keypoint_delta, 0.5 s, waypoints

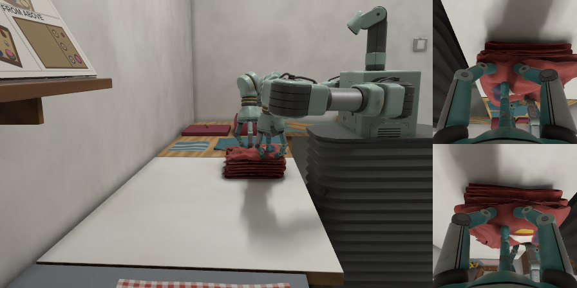R 120 281 1364, -1 97 -25, 85 -12 -52, 36, tips 0 -26 146, 22 13 147, -22 13 147. L 177 280 1237, 1 97 25, -88 12 -45, 36, tips 0 26 147, 22 -13 147, -23 -13 147. Base. Camera 368, 0 20 98, 100 2 0

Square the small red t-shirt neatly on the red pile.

R499486499498501504505500500t500499501i501502501m500500500 L500485502496500497504500501t500500499i501499500m501500500 B500500500
